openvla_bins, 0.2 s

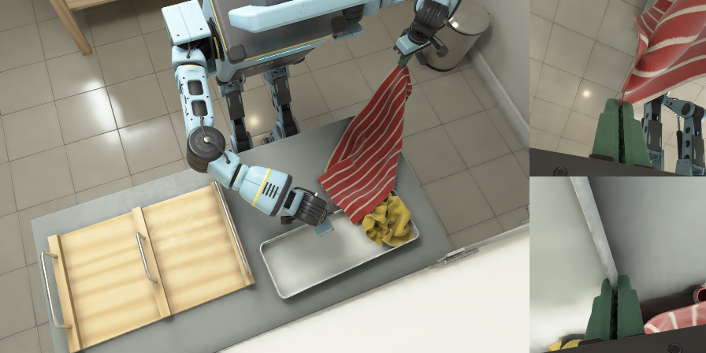R 174 127 1214, 28 20 94, -40 -86 31, 3. L 443 -367 1282, -4 35 94, -86 46 -21, 2. Base. Camera 1205, 4 -35 -94

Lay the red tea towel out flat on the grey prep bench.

133 139 123 128 129 131 0 128 128 128 128 128 128 0 128 128 128
